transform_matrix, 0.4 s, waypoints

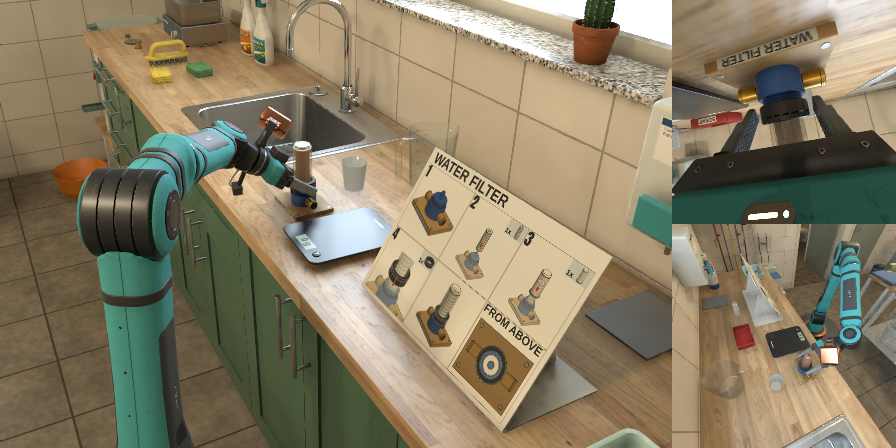R 610 469 60, 81 -11 -57, 14 99 0, 76. Base. Camera -93 -766 771, 47 73 -50, 84 -54 0
matrix: -0.569 0.140 0.811 0.610 0.084 0.990 -0.112 0.469 -0.818 0.004 -0.575 0.060; gripper: 0.076
base: 0.000 0.000 0.000

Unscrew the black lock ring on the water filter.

matrix: -0.470 0.576 0.668 0.611 0.329 0.817 -0.474 0.468 -0.819 -0.003 -0.574 0.060
